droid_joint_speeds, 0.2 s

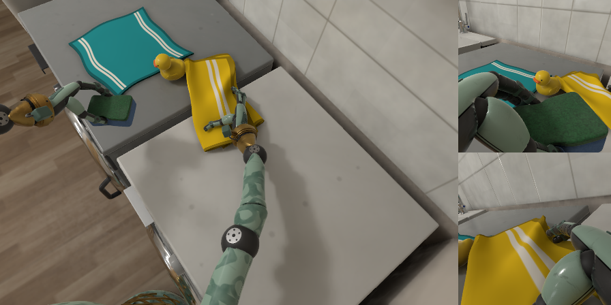R joints 87 18 61 24 16 -24 -14, 661 -134 15, 37 83 -42, 92 -38 6, 81, tips 13 -31 89, 18 110 90, 3 111 91. L joints 141 30 29 85 -7 -17 20, 536 100 131, 14 -73 -67, -99 -16 -4, 49, tips 13 -6 104, 18 -68 106, 4 -69 105. Torso joints 549. Camera 191 -200 710, 44 2 -90, 15 -99 6

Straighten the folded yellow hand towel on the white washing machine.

[-0.03, 0.02, 0.10, 0.06, 0.02, -0.07, -0.16, 0.00, 0.000, 0.000, 0.000, 0.000, 0.000, 0.000, 0.000, 0.000, 0.000, 0.00, 0.00, 0.00, 0.00, 0.00, 0.00, 0.00, 0.57, 0.000, 0.000, 0.000, 0.000, 0.000, 0.000, 0.000, 0.000, 0.000, 0.000]
